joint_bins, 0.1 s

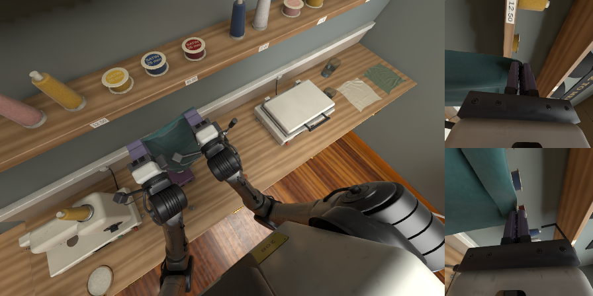R joints 2 -8 -26 137 -34 -47 -75, 463 -95 637, 99 1 12, -12 -1 99, 3. L joints 7 0 -34 136 -44 -55 -62, 459 77 638, 99 0 13, -13 0 99, 7. Torso joints 769. Base. Head -34 69. Camera 206 -32 1012, 30 -20 -93, -56 -83 0

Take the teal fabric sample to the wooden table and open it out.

128 128 128 128 128 128 128 13 128 128 128 128 128 128 128 15 128 129 131 132 128 128
